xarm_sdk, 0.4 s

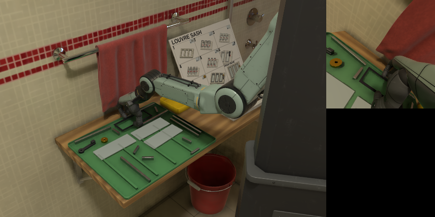R 403 544 18, 0 -1 -100, 60 80 0, 32, tips 21 21 132, 22 90 132, 8 53 79, -13 49 71. Base. Camera -695 205 832, 82 15 -55, 18 -98 0
arm.set_servo_cartesian([403.1, 544.3, 18.4, -179.8, 0.3, 143.0])
arm.set_gripper_position(233)
arm.move_thumb(21.3, 20.8, 131.7)
arm.move_index(21.5, 90.3, 131.9)
arm.move_middle(7.8, 52.6, 78.7)
arm.move_ring(-13.4, 49.4, 71.1)
base.move(0.0, 0.0, 0.0)

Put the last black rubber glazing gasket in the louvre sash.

arm.set_servo_cartesian([412.1, 520.2, 56.4, -180.1, 0.5, 138.1])
arm.set_gripper_position(122)
arm.move_thumb(21.4, 24.9, 131.1)
arm.move_index(21.8, 86.0, 130.7)
arm.move_middle(7.8, 53.7, 77.9)
arm.move_ring(-13.4, 50.3, 69.3)
